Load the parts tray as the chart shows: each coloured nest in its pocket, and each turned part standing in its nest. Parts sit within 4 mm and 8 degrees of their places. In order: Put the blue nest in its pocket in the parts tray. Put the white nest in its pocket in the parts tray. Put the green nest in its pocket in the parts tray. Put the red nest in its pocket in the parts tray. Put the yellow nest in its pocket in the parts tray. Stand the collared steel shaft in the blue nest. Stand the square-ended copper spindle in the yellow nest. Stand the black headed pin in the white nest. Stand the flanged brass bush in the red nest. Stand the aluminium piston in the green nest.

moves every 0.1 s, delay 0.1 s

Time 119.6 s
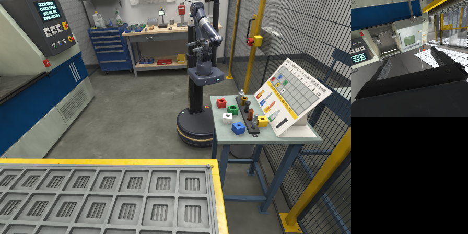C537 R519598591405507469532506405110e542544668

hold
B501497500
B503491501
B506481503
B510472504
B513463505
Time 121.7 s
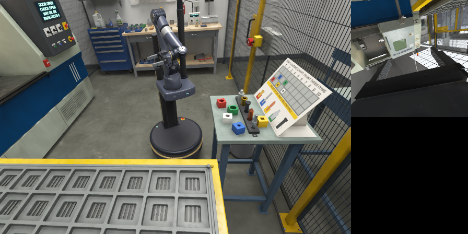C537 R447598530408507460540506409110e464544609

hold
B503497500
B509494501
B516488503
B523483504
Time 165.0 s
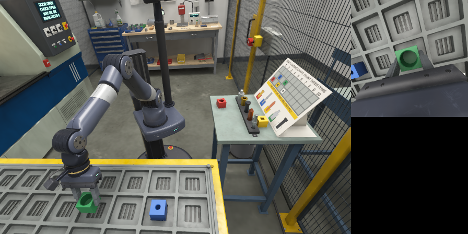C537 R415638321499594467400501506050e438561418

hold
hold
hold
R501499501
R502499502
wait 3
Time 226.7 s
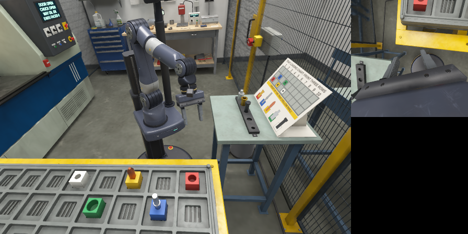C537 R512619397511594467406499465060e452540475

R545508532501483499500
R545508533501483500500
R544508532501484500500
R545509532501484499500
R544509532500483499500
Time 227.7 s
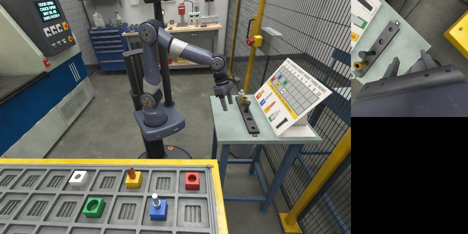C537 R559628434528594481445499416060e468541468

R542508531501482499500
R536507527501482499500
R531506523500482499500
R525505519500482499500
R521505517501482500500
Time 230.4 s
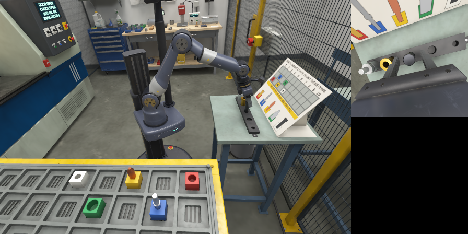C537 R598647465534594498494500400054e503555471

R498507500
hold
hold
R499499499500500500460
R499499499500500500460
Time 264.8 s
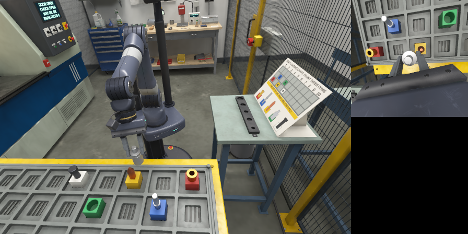C537 R451613348505594466400502491037e452543449

R454498469500514500500
R456499470500516500500
R462501474500517501500
R467503478500517501500
R468507479499511500500
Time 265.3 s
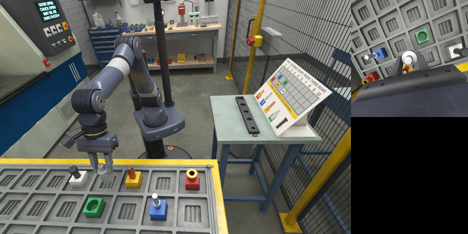C537 R429613332494594467402501521037e446550433

R467512478499504500500
R470519480
R476525484
R487523492
R496518498
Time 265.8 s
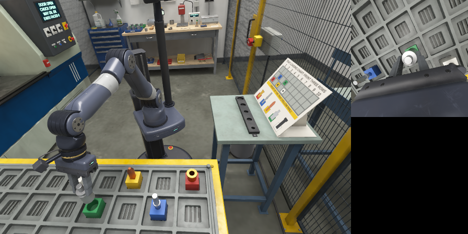C537 R416623322493594466403502524037e441557422

R499510501
hold
R500498501500501500500
hold
hold
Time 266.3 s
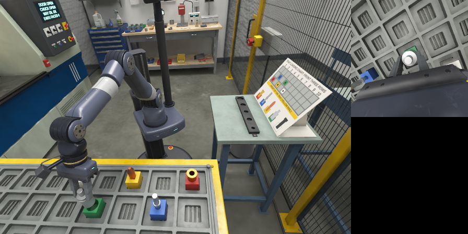C537 R415627321493594466403502525037e440558420

hold
hold
R501499502
R501499503
hold
hold
R500498501
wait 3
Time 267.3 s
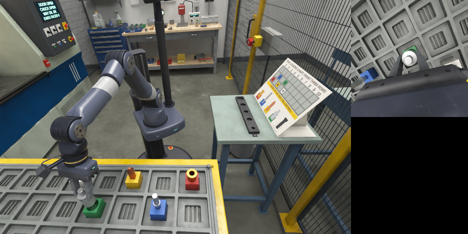C537 R415627322493594466403502525037e440558421

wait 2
R501505501499500501500
R501510501498500502500
R500511501499500502500
R500510501
R501510501
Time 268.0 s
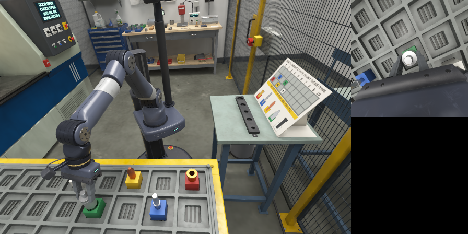C537 R415631322491593465403500525037e440558421

R501509501
R500510501
R500512501
R500513502
R500511502
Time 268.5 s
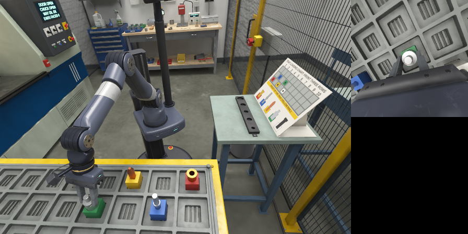C537 R415638322491593465403500525037e440559420

R500506501
hold
hold
R500500501500500500514
hold
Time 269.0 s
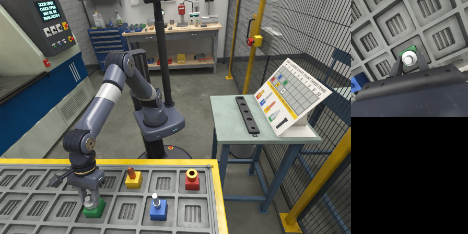C537 R415640322491593465403500525038e440559419

hold
hold
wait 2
R500492501
R500483500
R500472500
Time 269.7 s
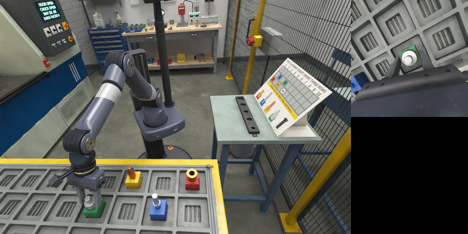C537 R415638322491593465403500525051e440559420

R501464501
R502458507
R504456514500500500539
R506460524
R509467533
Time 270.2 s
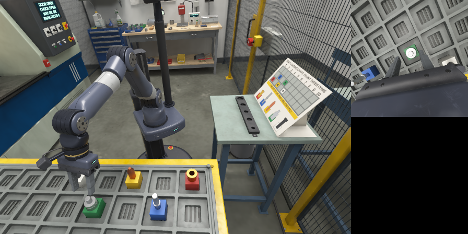C537 R416618326490593465403500525058e442552429

R511475539
R512480541
R511484539
R509488534
R507491526
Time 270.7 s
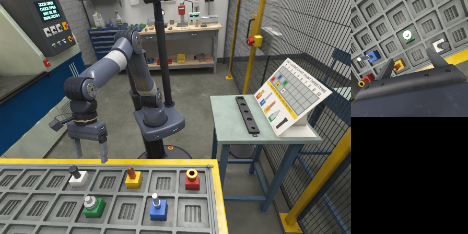C537 R421607345490593464403500525090e447544446

R505494518
R502498509
hold
R500500500
hold
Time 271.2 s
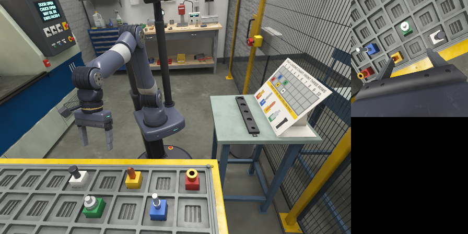C537 R423605354491593465403500525090e449542454

hold
hold
hold
R500500500
hold
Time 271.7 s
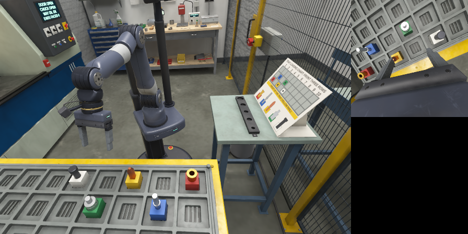C537 R423604354491593465403500525090e449542454

hold
hold
hold
hold
hold
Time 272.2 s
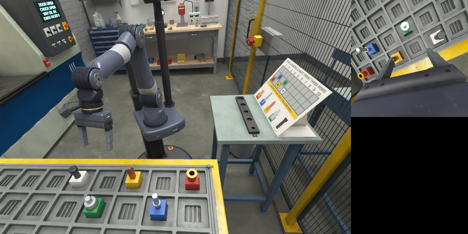C537 R423605353491593465403500525090e449542454

done
